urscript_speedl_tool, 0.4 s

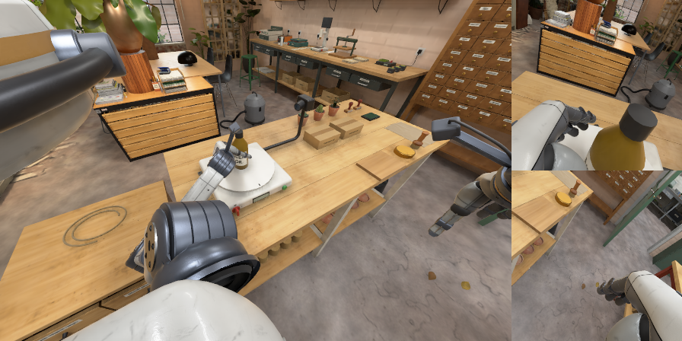R 374 289 174, 0 100 0, 87 0 49, 96, tips 15 -12 123, 21 106 124, 4 106 125, -13 107 122, -28 104 102. L -77 412 540, 48 59 65, 80 0 -60, 96, tips 15 16 122, 21 -107 124, 4 -107 125, -13 -104 122, -27 -99 105. Camera 1450, 0 70 72, 100 0 0

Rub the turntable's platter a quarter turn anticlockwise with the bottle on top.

speedl(in_tool([0.000, 0.000, 0.000, 0.00, 0.00, 0.00]), a=5) # right
rq_move(0) # right
set_thumb([0.000, 0.000, 0.000]) # right
set_index([0.000, 0.000, 0.000]) # right
set_middle([0.000, 0.000, 0.000]) # right
set_ring([0.000, 0.000, 0.000]) # right
set_little([0.000, 0.000, 0.000]) # right
speedl(in_tool([-0.130, 0.002, -0.089, 0.18, -0.14, -0.16]), a=5) # left
rq_move(0) # left
set_thumb([0.000, -0.002, 0.001]) # left
set_index([0.000, 0.003, 0.001]) # left
set_middle([0.000, 0.000, 0.000]) # left
set_ring([0.000, -0.003, 0.000]) # left
set_little([0.000, 0.000, 0.000]) # left
